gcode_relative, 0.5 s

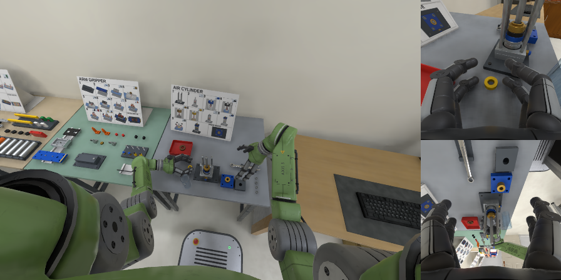R 457 -88 179, 0 41 -91, -100 0 0, 126, tips 18 -74 147, 18 74 147, -18 74 147, -18 -74 147. L 480 184 32, 29 -89 -34, -95 -31 0, 44, tips 18 30 147, 18 -30 147, -18 -29 147, -18 30 146. Base. Camera 105 11 826, 58 8 -81, 14 -99 0

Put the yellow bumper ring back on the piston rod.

T2 G91 G1 X0.2 Y-0.7 Z-4.0 A0.0 B0.0 C0.0 S44.3
